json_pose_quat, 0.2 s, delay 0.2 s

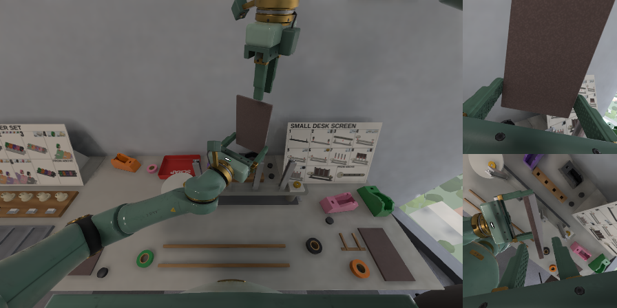R 467 -72 512, 0 0 -100, 82 -57 0, 35. L 466 -52 349, 82 -57 -1, -57 -82 0, 99. Base. Head 0 47. Camera 122 0 670, 68 0 -73, 0 -100 0
{"right": {"position": [0.467, -0.072, 0.512], "rotation": [0.000, 0.886, 0.464, -0.002], "gripper": 0.035}, "left": {"position": [0.466, -0.052, 0.349], "rotation": [0.211, 0.677, -0.213, 0.672], "gripper": 0.099}, "base": [0.000, 0.000, 0.000], "head": [0.001, 0.821]}

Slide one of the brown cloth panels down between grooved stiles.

{"right": {"position": [0.466, -0.072, 0.506]}, "left": {"position": [0.466, -0.052, 0.348], "rotation": [0.212, 0.677, -0.213, 0.672], "gripper": 0.089}}
